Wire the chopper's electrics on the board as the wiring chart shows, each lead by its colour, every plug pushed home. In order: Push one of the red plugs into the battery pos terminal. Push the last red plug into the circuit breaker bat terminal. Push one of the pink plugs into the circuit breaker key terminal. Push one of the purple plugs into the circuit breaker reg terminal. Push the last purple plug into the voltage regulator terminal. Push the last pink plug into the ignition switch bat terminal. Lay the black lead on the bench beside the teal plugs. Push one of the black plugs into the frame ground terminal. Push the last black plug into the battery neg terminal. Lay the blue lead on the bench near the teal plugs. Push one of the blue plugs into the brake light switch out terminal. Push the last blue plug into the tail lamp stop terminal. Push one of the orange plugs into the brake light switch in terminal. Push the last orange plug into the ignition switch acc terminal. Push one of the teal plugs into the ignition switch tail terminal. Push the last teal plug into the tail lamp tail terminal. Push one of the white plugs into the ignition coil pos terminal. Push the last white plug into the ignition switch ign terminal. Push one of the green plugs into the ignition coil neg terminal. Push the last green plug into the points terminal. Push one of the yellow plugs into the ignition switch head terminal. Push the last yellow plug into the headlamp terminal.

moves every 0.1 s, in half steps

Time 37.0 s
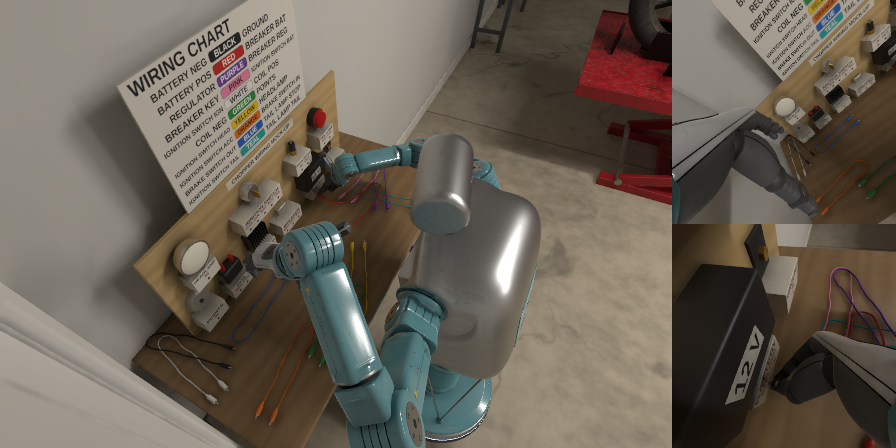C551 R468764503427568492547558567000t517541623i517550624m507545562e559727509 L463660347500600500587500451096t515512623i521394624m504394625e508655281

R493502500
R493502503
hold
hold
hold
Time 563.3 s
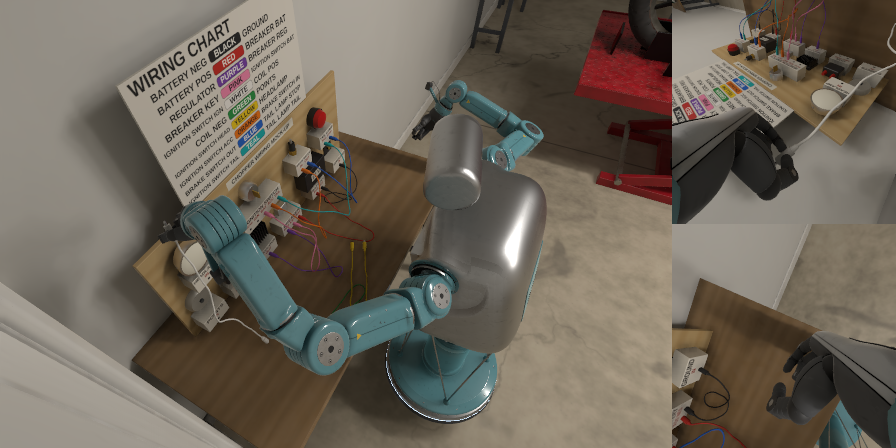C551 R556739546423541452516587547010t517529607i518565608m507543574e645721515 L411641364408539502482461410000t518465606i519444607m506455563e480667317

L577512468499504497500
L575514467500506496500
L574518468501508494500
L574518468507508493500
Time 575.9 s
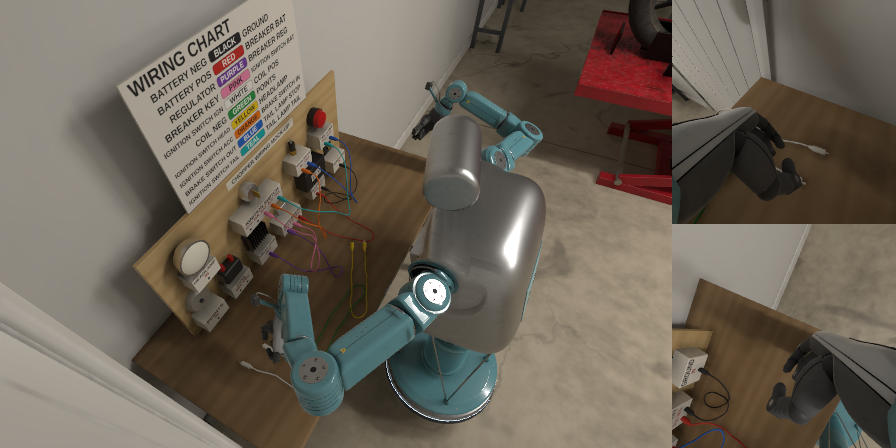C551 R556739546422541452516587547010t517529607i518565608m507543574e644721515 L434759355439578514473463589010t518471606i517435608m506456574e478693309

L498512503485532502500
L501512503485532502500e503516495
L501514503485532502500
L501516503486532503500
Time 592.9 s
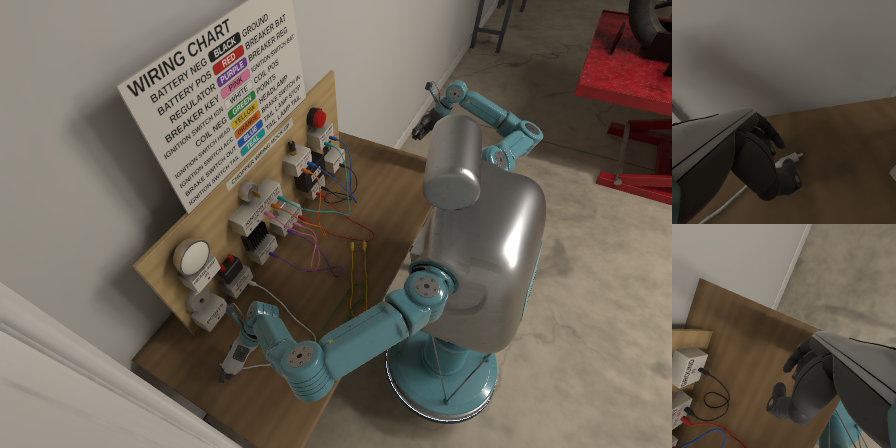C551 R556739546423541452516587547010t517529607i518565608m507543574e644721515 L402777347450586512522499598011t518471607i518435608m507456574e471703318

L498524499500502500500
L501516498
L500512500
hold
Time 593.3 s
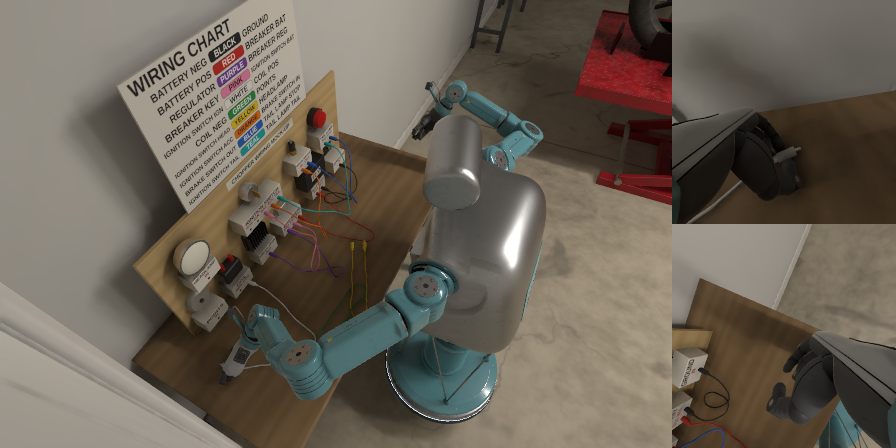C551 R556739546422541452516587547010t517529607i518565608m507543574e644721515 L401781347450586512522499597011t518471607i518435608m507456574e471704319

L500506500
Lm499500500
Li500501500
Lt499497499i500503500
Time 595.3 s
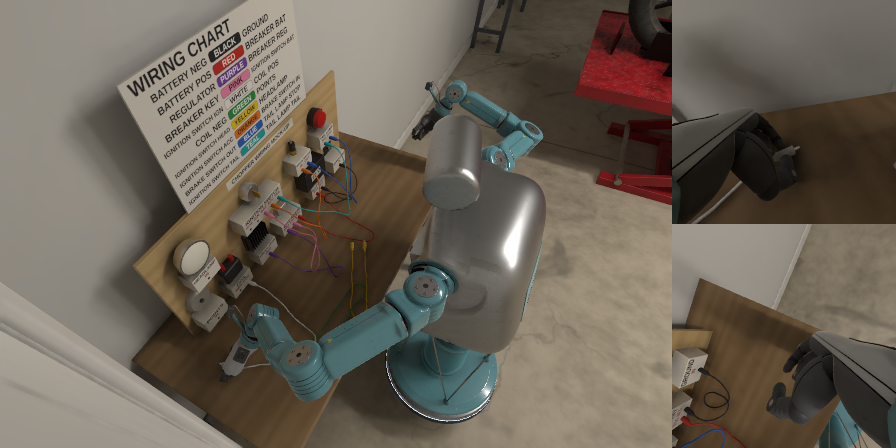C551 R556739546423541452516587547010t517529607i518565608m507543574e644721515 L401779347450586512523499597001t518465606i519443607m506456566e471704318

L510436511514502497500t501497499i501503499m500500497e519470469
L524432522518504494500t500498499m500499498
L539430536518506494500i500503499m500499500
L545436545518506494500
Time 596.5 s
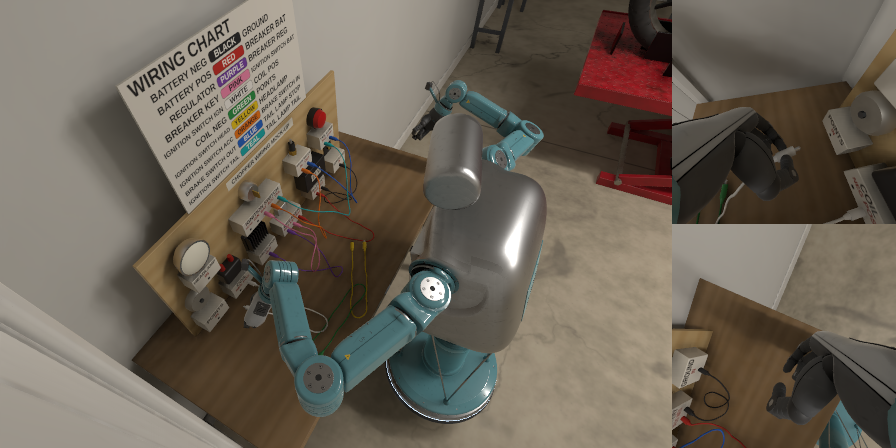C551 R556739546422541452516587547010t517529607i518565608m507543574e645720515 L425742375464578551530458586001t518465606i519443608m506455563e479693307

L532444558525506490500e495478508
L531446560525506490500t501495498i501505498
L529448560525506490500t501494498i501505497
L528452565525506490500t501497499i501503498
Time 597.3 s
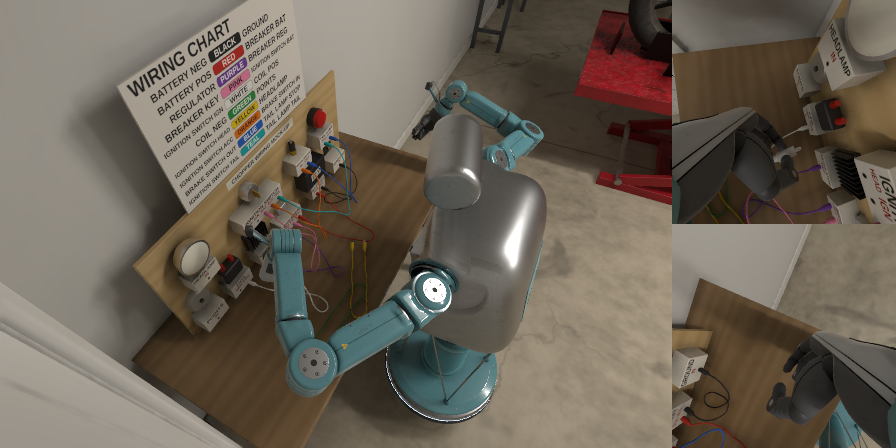C551 R556739546423541452517587547010t517529607i518565608m507543574e645720515 L438722405479557579527425561002t518466606i519443608m506455564e475687315

L527500585516510489500
L522508589514512490500
L512510587511510490500
L487508574510508492500
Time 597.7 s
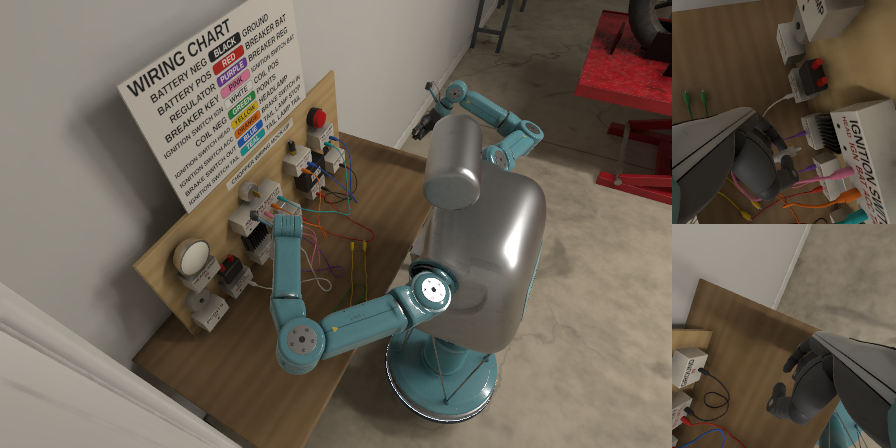C551 R556739546423541452517587547010t517529607i518565608m507543574e645720515 L443723424489550586525417551002t518466606i519443608m506455565e469685326

L464506558509508494500
L458504537t501496498i500504498m500500499e488498535
L464502520t501495498
L480498509t501494497i501505497m500500498
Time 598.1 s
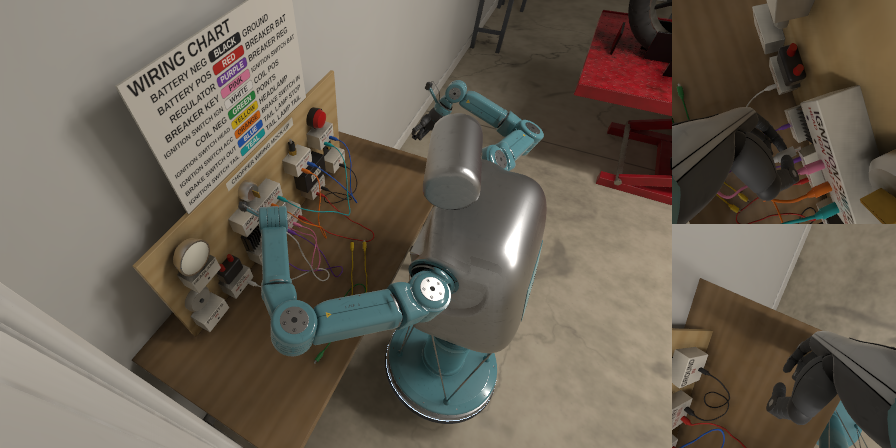C551 R556739546423541452516587547010t517529607i518565608m507543574e645720515 L436724433494547588524415547002t518466606i518443608m506455564e466685334

Lt501497499i501503499
Lm500501500
Lm500500501
hold
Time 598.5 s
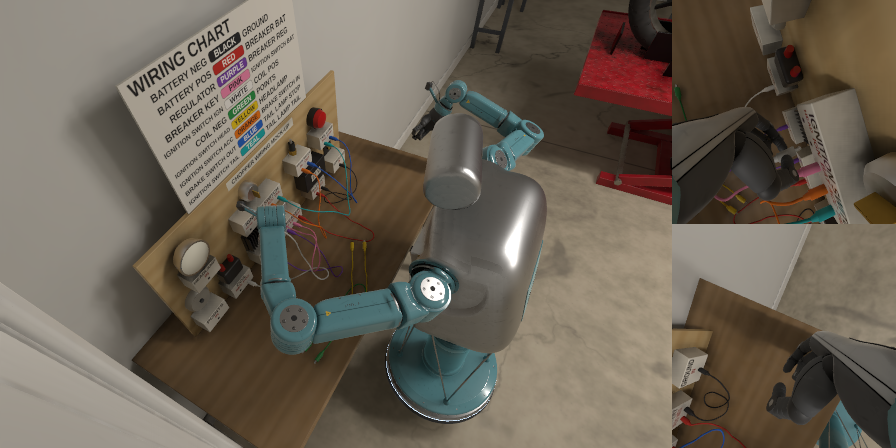C551 R556739546423541452516587547010t517529607i518565608m507543574e645720515 L435724433494547588524415547001t518466606i519443608m506456564e466686335

hold
hold
hold
hold
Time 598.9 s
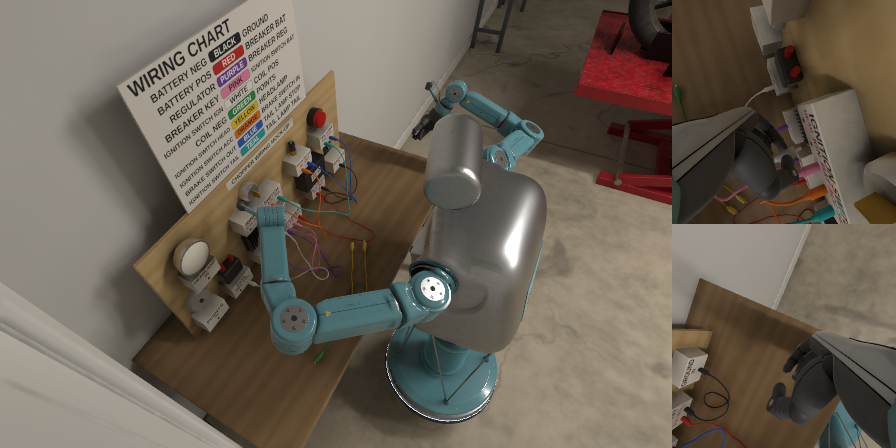C551 R556739546422541452516587547010t517529607i518565608m507543574e645720515 L435724433494547588524415547002t518466606i519443608m506455564e466686335

hold
hold
hold
hold
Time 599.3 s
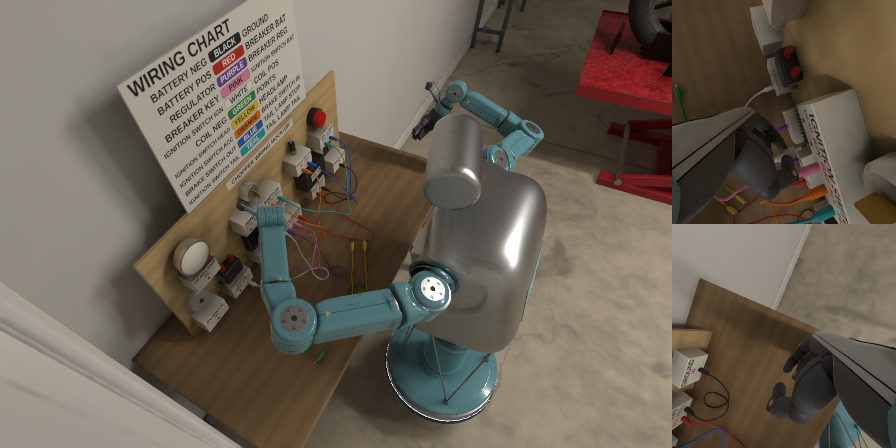C551 R556739546422541452516587547010t517529607i518565608m507543574e645720515 L435724433494547588524415547002t518466606i519443608m506455564e466686335

hold
hold
hold
hold
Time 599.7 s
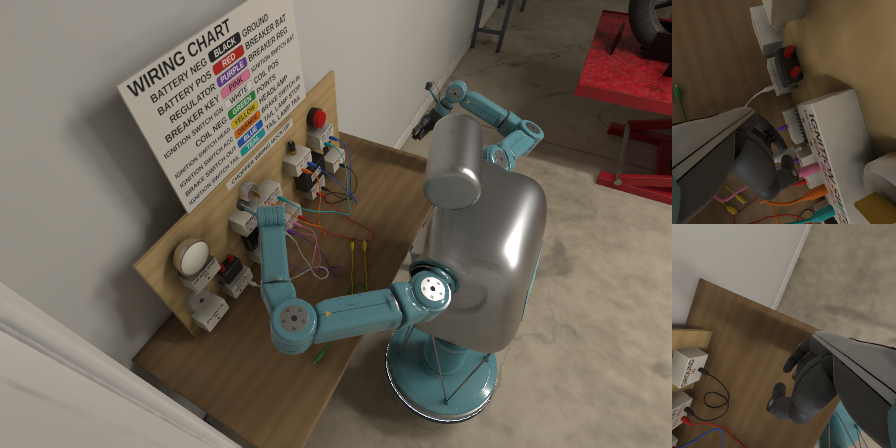C551 R556739546422541452516587547010t517529607i518565608m507543574e645720515 L435724433494547588524415547002t518466606i519443608m506455564e466686335

hold
hold
hold
hold
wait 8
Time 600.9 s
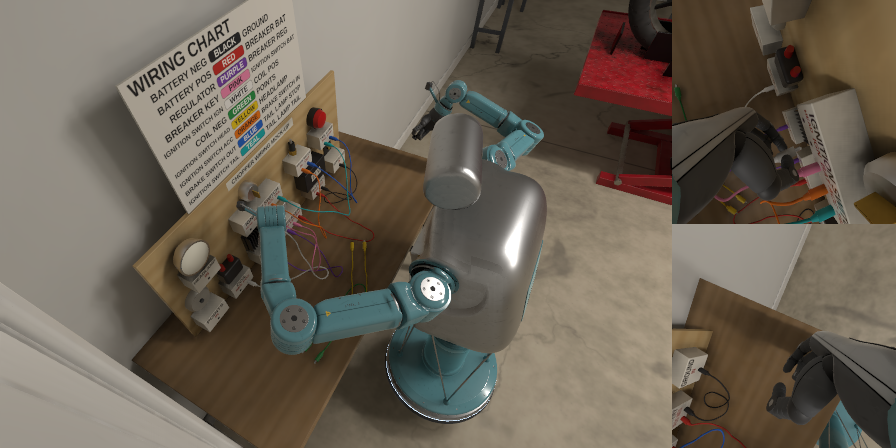C551 R556739546423541452516587547010t517529607i518565608m507543574e645720515 L435724433494547588524415547002t518466606i519443608m506455564e466686335

hold
hold
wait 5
L496500500498502496500t500496498i500504498
L492498502495502492500
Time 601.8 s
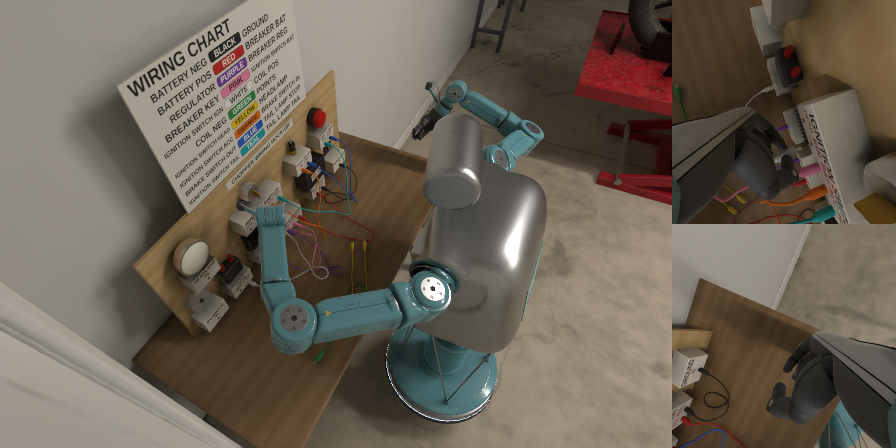C551 R556739546422541452516587547010t517529607i518565608m507543574e645720515 L435724433495547588524415547002t518466606i519443608m506455564e465685335

L490498505496504491500t501495498i501505497m500500499
L490498505495504492500
L490498505495504492500
L490498505495504492500
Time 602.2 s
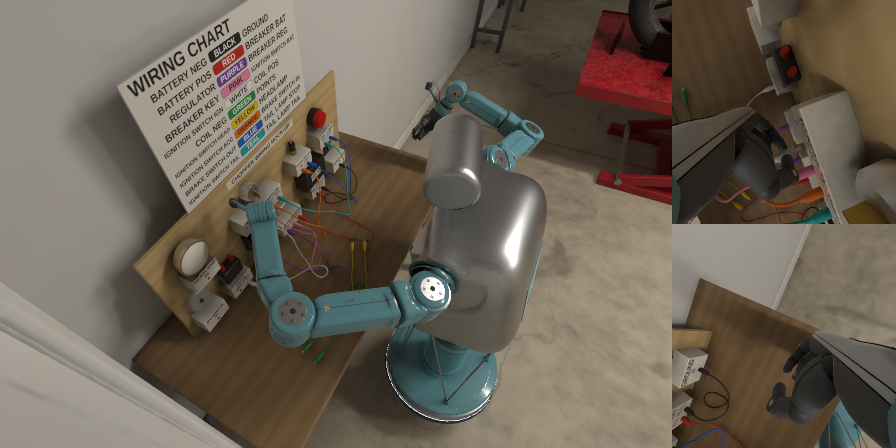C551 R556739546423541452516587547010t517529607i518565608m507543574e645720515 L433723434500550586520415549001t519465606i519443608m506455563e464685339

L491500504497502493500
L492500505
L492498505
L492498505
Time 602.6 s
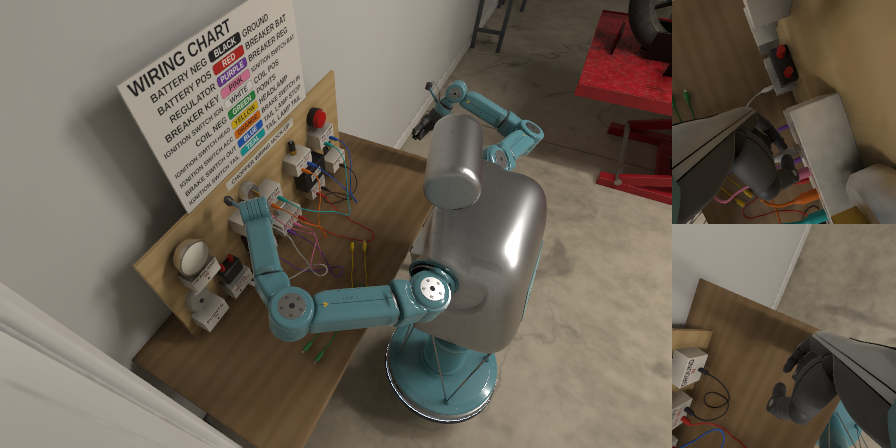C551 R556739546422541452516587547010t517529607i518565608m507543574e645720515 L431723435503552586518415550001t518465606i519443608m506455563e464685341

L495500504m500500499
Lt501494497i501506497
Lt501493497i501507496
Lt501492496i501508495
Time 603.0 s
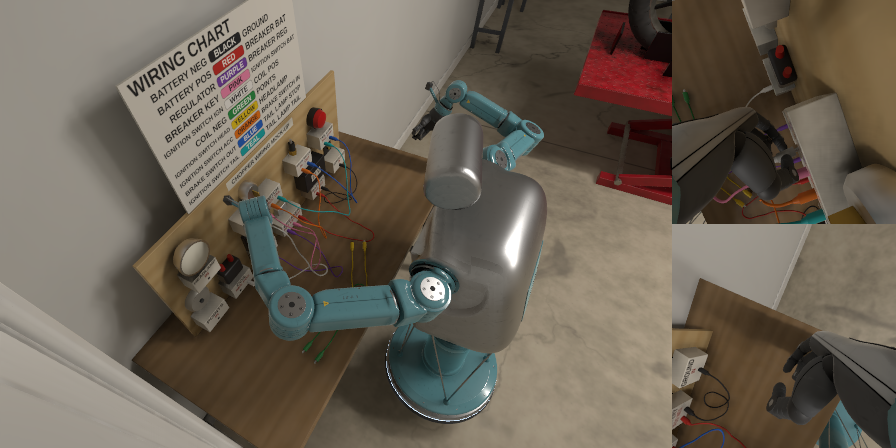C551 R556739546422541452516587547010t517529607i518565608m507543574e645720515 L431723435502552586518415550001t518465606i519443608m507455563e464685342

L496500502t501489495i501511494m500500501
L493500503t502482490i503516489
L491502504t503479488i504519487
L489502503
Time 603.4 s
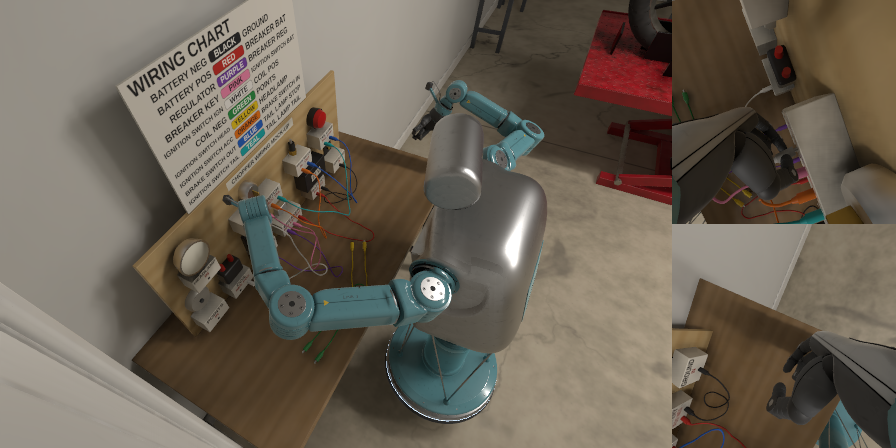C551 R556739546422541452516587547010t517529607i518565608m507543574e645720515 L430723436502552586518415550000t518465606i518443608m506455563e464685342

L488502504t503480487m500500499
L485502505i504520486
L485502505
L484502507
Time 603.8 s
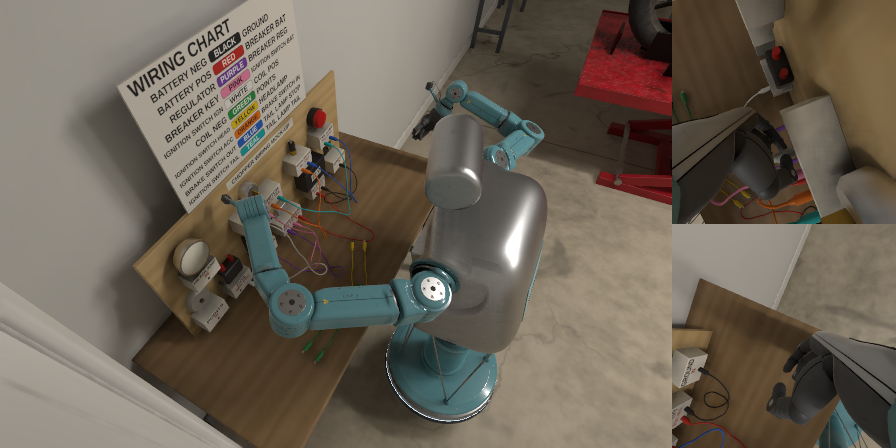C551 R556739546422541452516587547010t517529607i518565608m507543574e645720515 L429723436503552586518415550000t517464606i519443608m507455563e463685344

L486502508
hold
hold
L492500502t505483490i504519486
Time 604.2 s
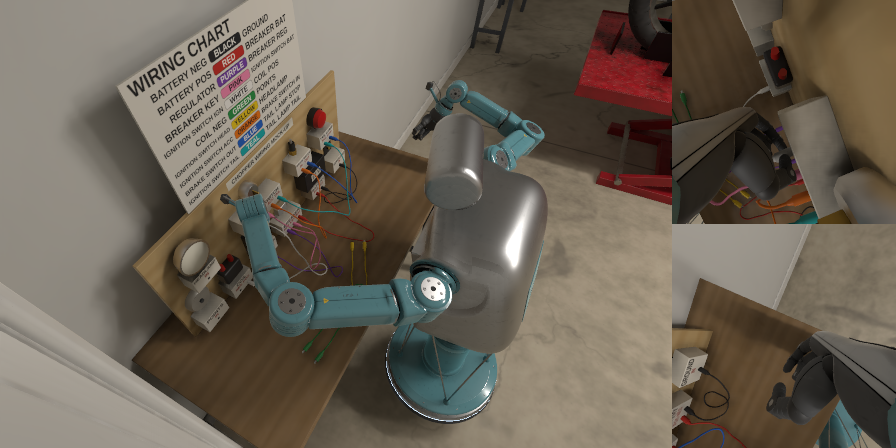C551 R556739546422541452516587547010t517529607i518565608m507543574e645720515 L429723436503552586518415550000t516464606i518443609m507455562e463685344

L497500498t505485492i504517488
L501500498t504487493i503515490
L505500496t504488494i503514491
Lt504489494i503513491
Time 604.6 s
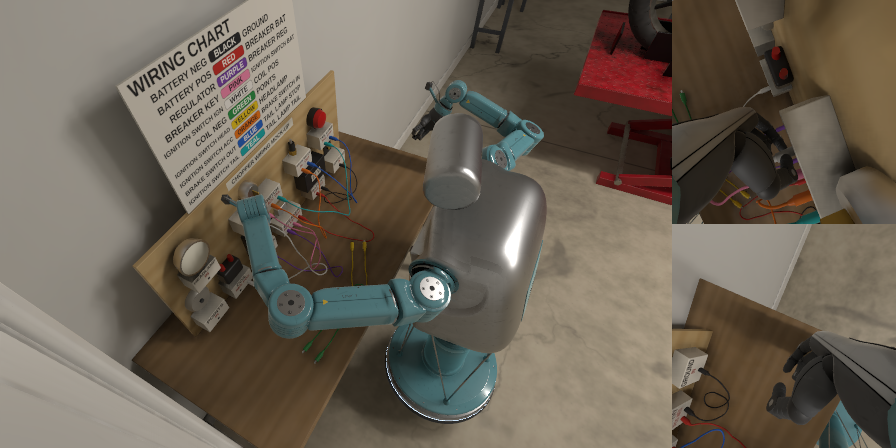C551 R556739546422541452516587547010t517529607i518565608m507543574e645720515 L429723436502551586518415550000t518464606i518443608m507455562e463685343

Lt503489494i503512492
hold
Lt502490495
Lt502492497i502509495
Lt501497499i501503499
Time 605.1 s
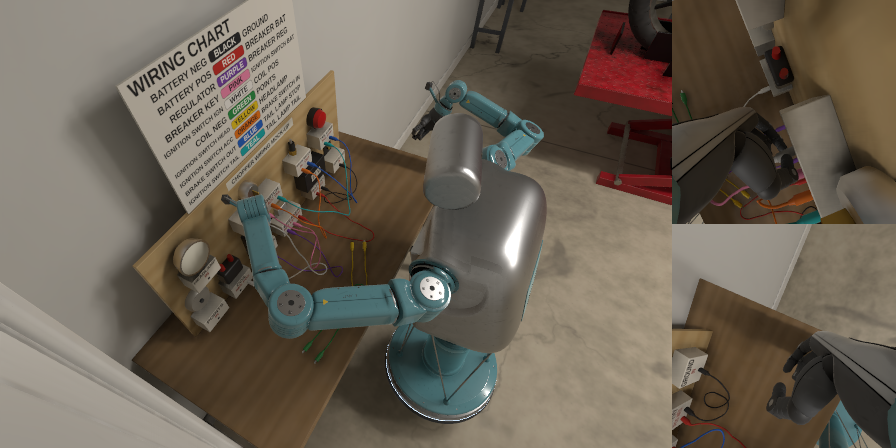C551 R556739546422541452516587547010t517529607i518565608m507543574e645720515 L429723436502551586518415550000t518464606i518443608m507455562e464685343

Lt500501500i500499500
hold
Lt500502500i499498500
Lt500502500i499498500
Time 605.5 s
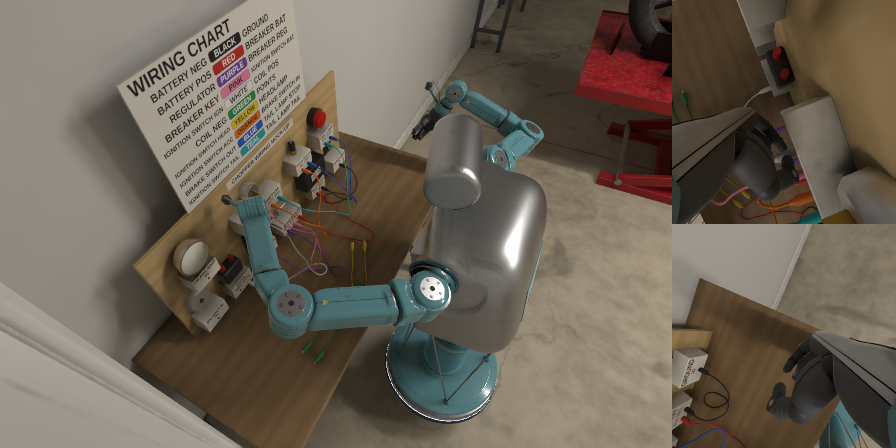C551 R556739546423541452516587547010t517529607i518565608m507543574e645720515 L429723436502552586518415550003t518466607i518441609m507455562e464685343

Lt500506501i499493499m500500502
Lt499505500m500501506
Lt499502499
Li500499500m500500506
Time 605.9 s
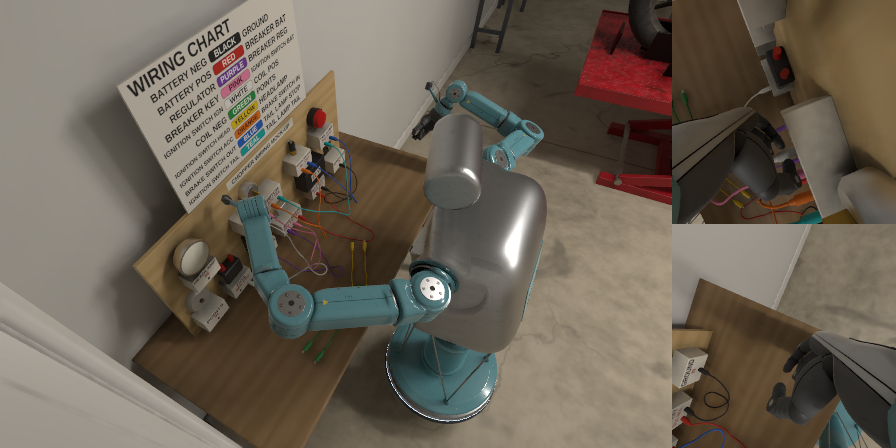C551 R556739546423541452516587547010t517529607i518565608m507543574e645720515 L429723436502552586518415550011t517471607i517435608m507456567e464685343

L501498498m500500506
L503492488
L507484474m500500503
L510480457499496502500
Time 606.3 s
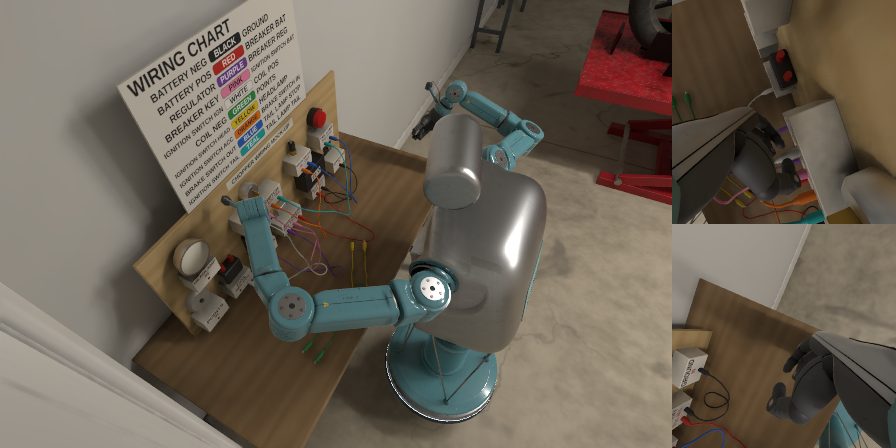C551 R556739546423541452516587547010t517529607i518565608m507543574e645720515 L430722434502551586518415550010t517471606i518435608m507457573e464685340

L512482444498490503500
L509490433494482506500
L505498428490474508500
L502502428491470511500
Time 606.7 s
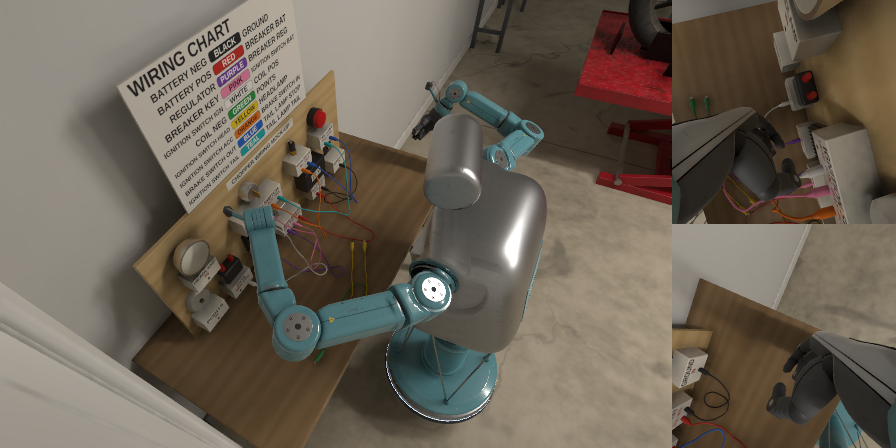C551 R556739546422541452516587547010t517529607i518565608m507543574e645720515 L431719419489554583515418556010t517471606i518435608m507456574e468684329

L501502430491468511500
L500502432489468510500
L502502433490470508500e522494464
L500502432490470508500
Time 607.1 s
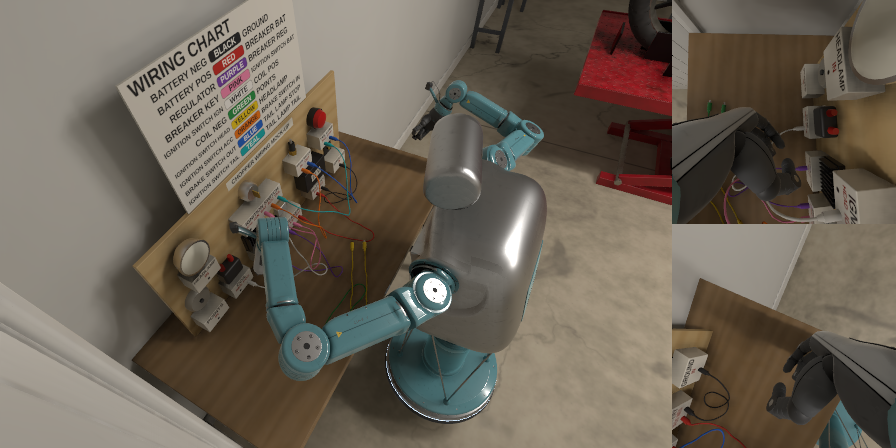C551 R556739546422541452516587547010t517529607i518565608m507543574e645720515 L431720406469558575508423563010t517471606i518435608m507456574e472684320

L500502432489468510500
L503504438489468510500
L508506446489470510500
L515510453488470504500
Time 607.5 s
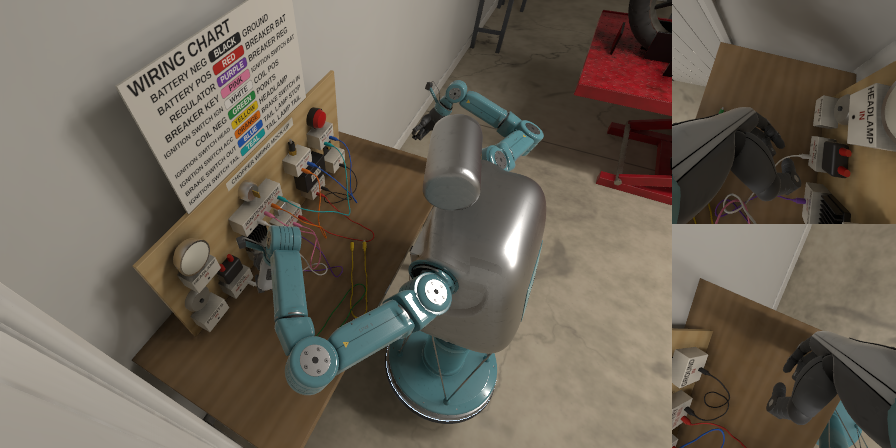C551 R556739546422541452516587547010t517529607i518565608m507543574e645721515 L431720390447560560497428569010t517471606i518435608m507456574e476685314

L521514454485472498500
L525520452481472493500
L527528449481472493500
L527538449481472493500
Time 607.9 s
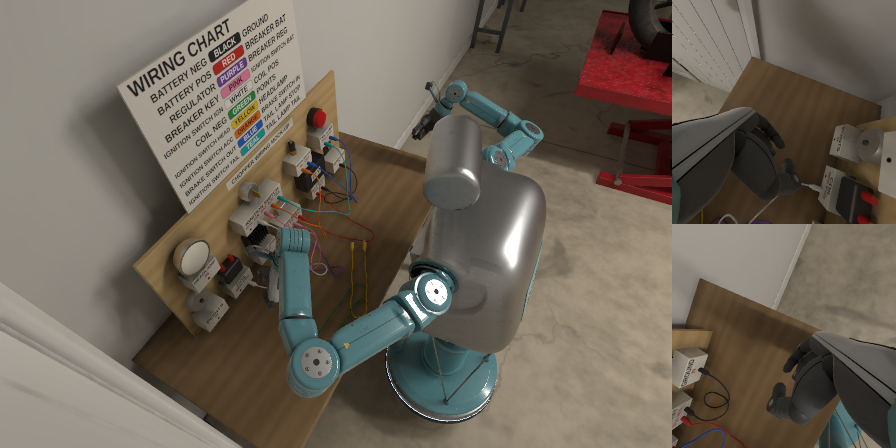C551 R556739546422541452516587547010t517529607i518565608m507543574e645721515 L436725379438567540480437575010t517471606i518435608m507456574e476685313

L527548449481472493500
L531554451479472492500
L532558452480472490500
L531558454482472491500e496510502
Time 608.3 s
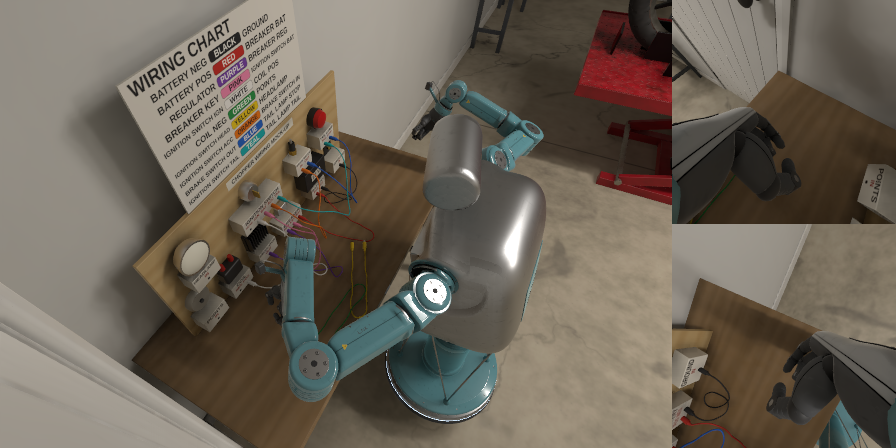C551 R556739546423541452516587547010t517529607i518565608m507543574e645721515 L442736368436575517461449577010t517471606i518435608m507456574e476688313

L533558455482472491500
L532558461481472493500
L527562468481472493500
L521562473482472491500
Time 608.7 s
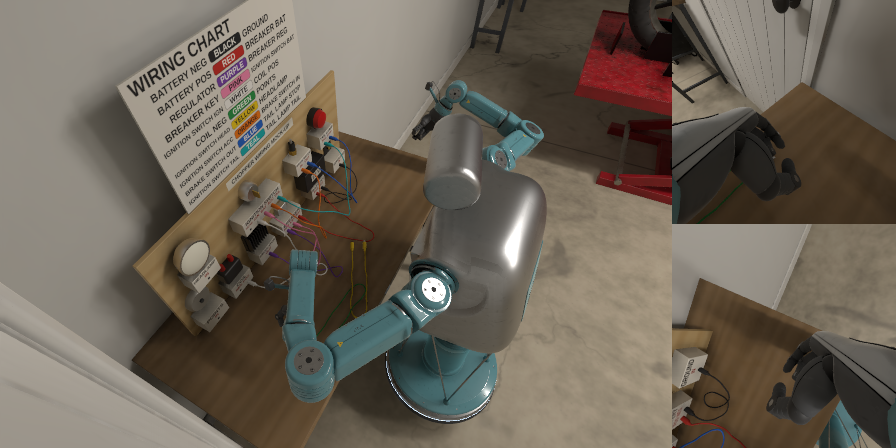C551 R556739546423541452516587547010t517529607i518565608m507543574e645720515 L449749358439579494444462573010t517471606i518435608m507456574e474691314

L519560477482474491500
L517554487481474488500
L517548499481476486500
L522546514483478482500e470514559
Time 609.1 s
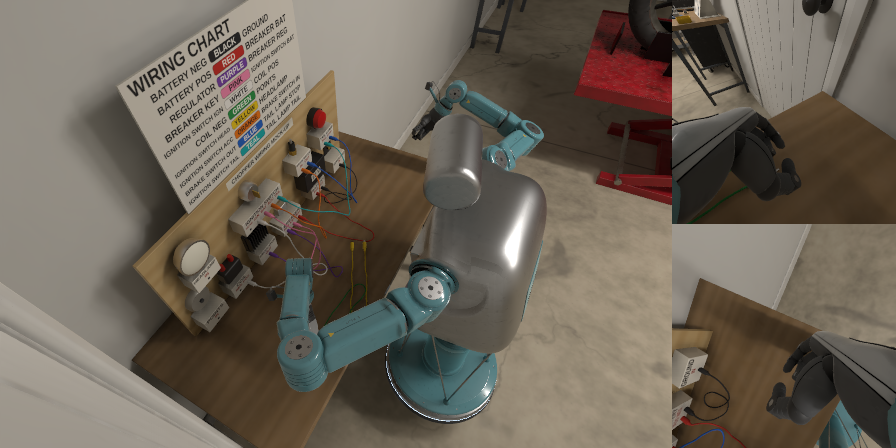C551 R556739546423541452516587547010t517529607i518565608m507543574e645720515 L452759354447581474429475566010t517471606i518435608m507456574e469696322

L529546525484478481500
L532546532486480482500
L533544535486484484500e477520568
L525534532490488486500e481508564
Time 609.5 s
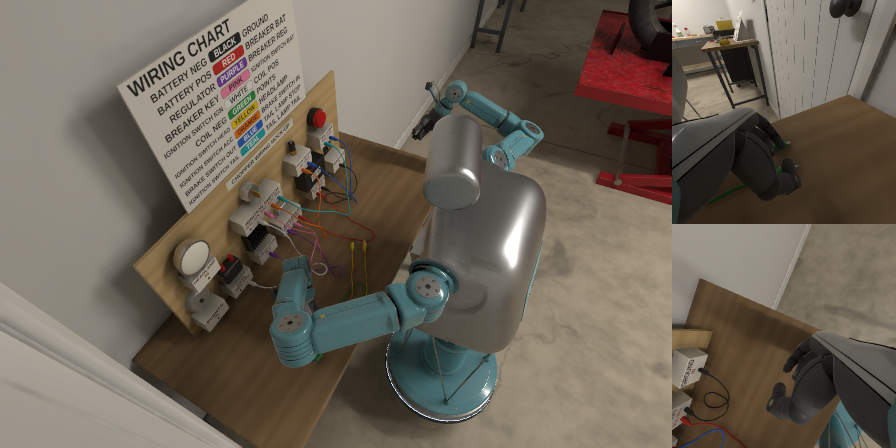C551 R556739546423541452517587547010t517529607i518565608m507543574e645721515 L460771360465582456417494556010t517471606i518435608m507456574e464700336

L514522527492490490500
L505510515
L502504504
hold
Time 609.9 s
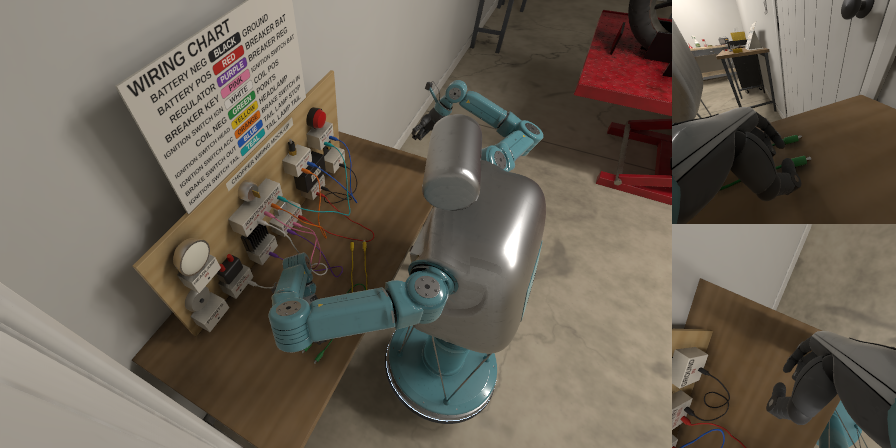C551 R556739546423541452516587547010t517529607i518565608m507543574e644721515 L462773363470582451415500552010t517471606i518435608m507456574e462701343

hold
L498502496
L496506491500502500500
L494510487500504500500
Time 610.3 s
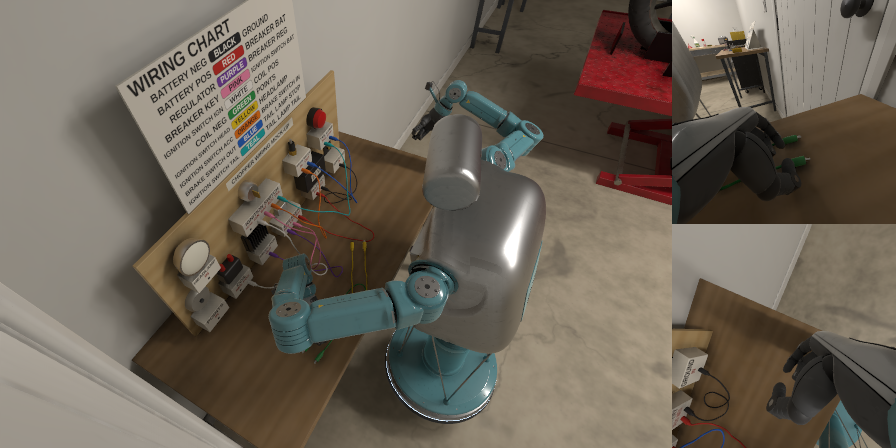C551 R556739546422541452516587547010t517529607i518565608m507543574e645721515 L462774362470582451415500552010t517471606i518435608m507456574e462701342

L495514485499506502500
L497518486497508501500
L497522489497510501500
L497524493
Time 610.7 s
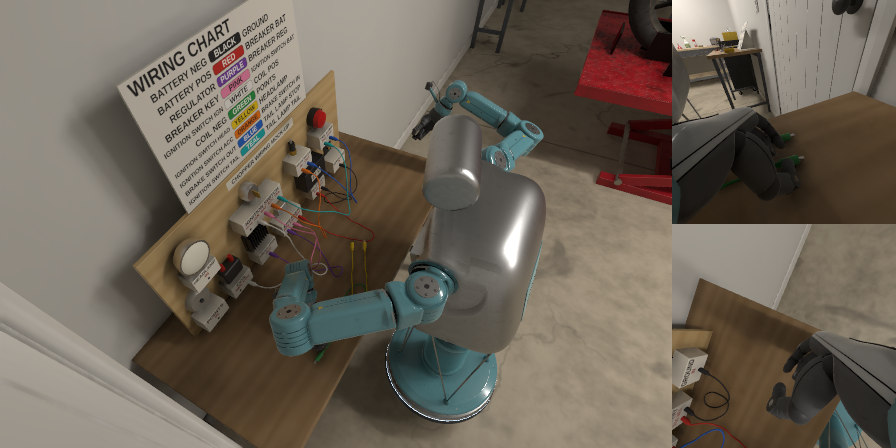C551 R556739546422541452516587547010t517529607i518565608m507543574e645721515 L461778359467581452418500557010t517471606i518435608m507456574e462703341

L499522497
L503518499
L502512501
L500506500
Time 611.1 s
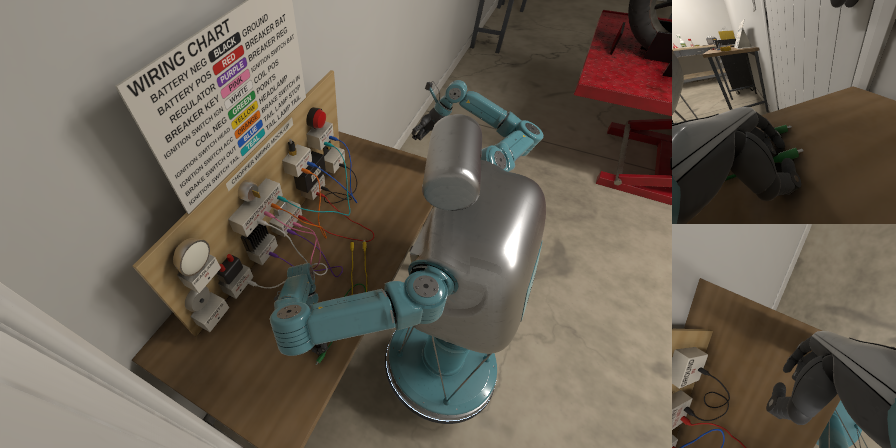C551 R556739546422541452516587547010t517529607i518565608m507543574e645721515 L461781359466581452418500558010t517471606i518435608m507456574e462705342

hold
Lt500501501
hold
Lt500498500i500503500
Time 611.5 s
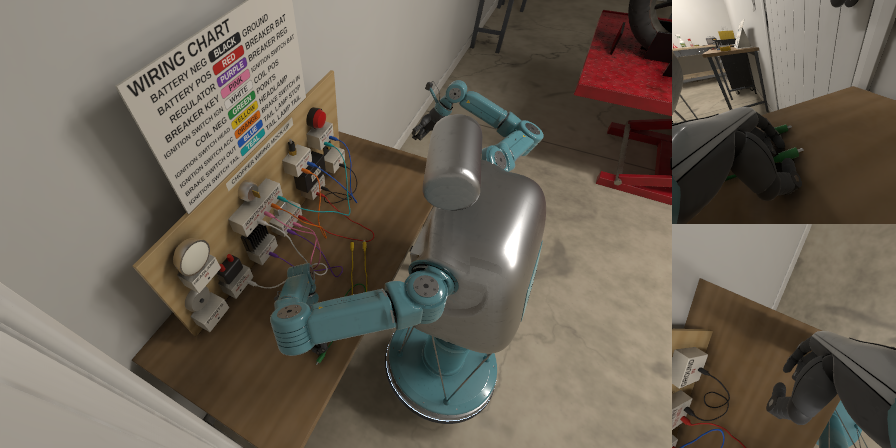C551 R556739546422541452516587547010t517529607i518565608m507543574e645721515 L461781359466581452418500558010t518471606i518435608m507456574e462705342

Lt500495500i500505500
hold
Li500504500
Li500504500
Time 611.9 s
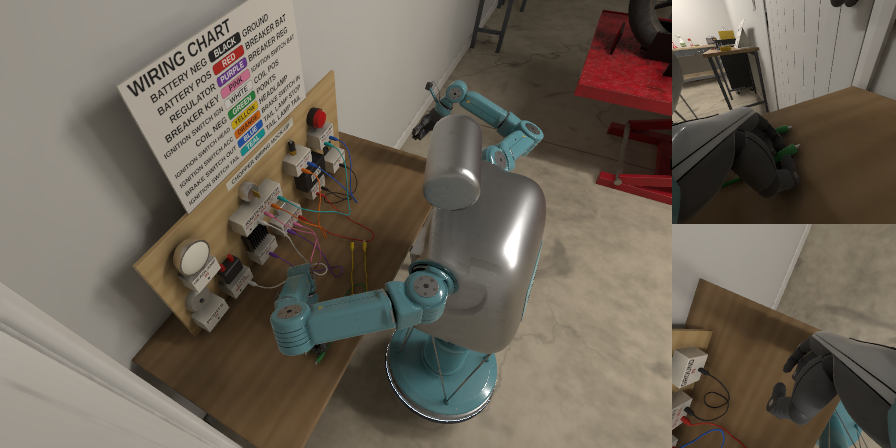C551 R556739546422541452516587547010t517529607i518565608m507543574e645721515 L461781359466581452418500558003t518466606i518440607m507456574e462705342

Lt499504500i500504500
Lt499501500i500501500
Lt500498499i501502499m500500498
Lt501494498i501504498m500500497
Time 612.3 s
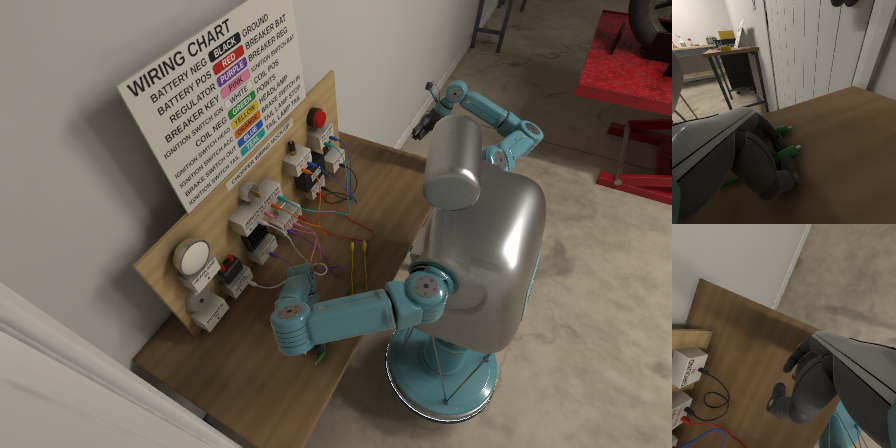C551 R556739546422541452516587547010t517529607i518565608m507543574e645721515 L461782359466581452418500558003t518467606i519442607m507456573e462705342

Lm500500497
Lt500493498i501506498m500500497
Lm500500497
Lm500500497
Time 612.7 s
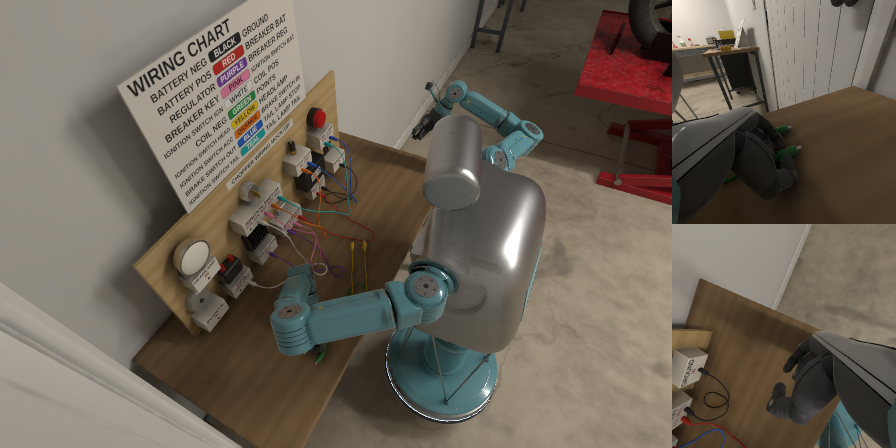C551 R556739546422541452516587547010t517529607i518565608m507543574e645721515 L461782359466581452418500558001t518465606i519442607m507456569e462705342

L500500500m500500497
L500488500m500500497
L499472502500502500500
L496462502503510502500t501496499i500504498m500500497
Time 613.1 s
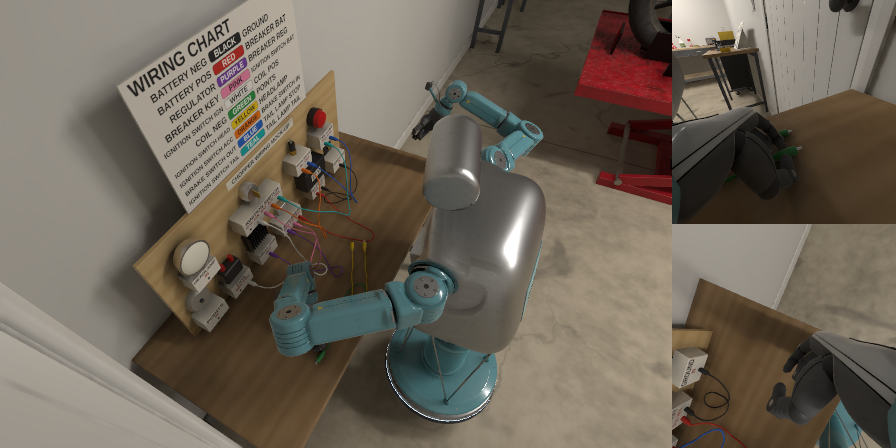C551 R556739546422541452516587547010t517529607i518565608m507543574e644721515 L461778360466581453419500559001t518465606i519442608m507456565e462704342

L492462502507518504500t501498499i500503498m500499498
L484462499509524508500
L472466499511530509500m500500501e507466474
L462470500512532507500
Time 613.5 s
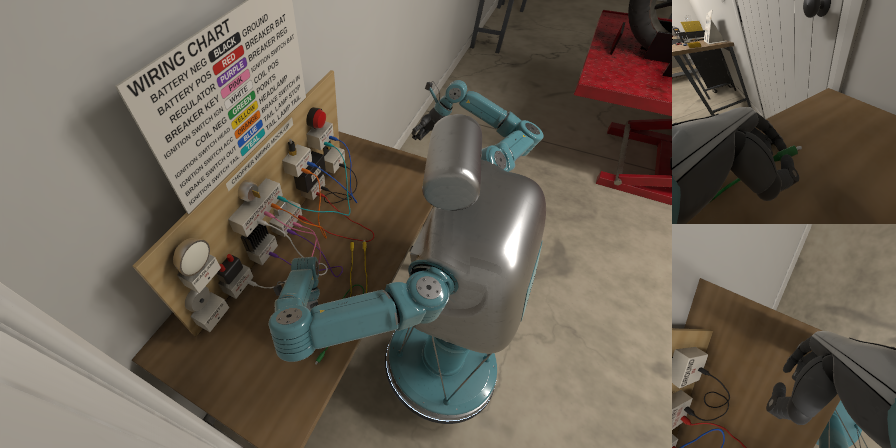C551 R556739546422541452516587547010t517529607i518565608m507543574e645721515 L456770360453582467432491573002t518466606i519442608m507456564e464698337

L456474503512532507500
L452482505511532509500
L451488507511532509500
L453490511511532509500
